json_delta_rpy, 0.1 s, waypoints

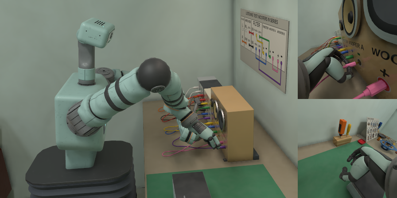R 493 -179 995, 38 25 -89, 45 -89 -6, 12, tips 14 23 90, 14 56 92, 5 37 62. L 560 196 842, 67 22 -71, 1 -96 -29, 2, tips 14 -28 90, 15 -47 92, 5 -38 52. Base. Camera 288 -1239 1562, -1 94 -33, 100 -2 -9

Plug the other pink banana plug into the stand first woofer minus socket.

{"right": {"position": {"x": 0.2, "y": -0.6, "z": -0.2}, "thumb": {"thumb_x": 0.0, "thumb_y": -0.2, "thumb_z": 0.0}, "index": {"index_x": -0.1, "index_y": 0.2, "index_z": 0.1}, "middle": {"middle_x": 0.0, "middle_y": 0.0, "middle_z": 0.1}}, "left": {"position": {"x": 6.7, "y": -1.4, "z": 1.4}, "rotation": {"roll": -0.1, "pitch": 1.5, "yaw": 2.5}, "grip": 0.00, "thumb": {"thumb_x": 2.5, "thumb_y": -8.1, "thumb_z": -4.2}, "index": {"index_x": 2.0, "index_y": 8.0, "index_z": -4.1}, "middle": {"middle_x": 0.0, "middle_y": 0.0, "middle_z": -0.1}}, "base": {"forward": 0.0, "left": -0.8, "turn_left": 0.0}}
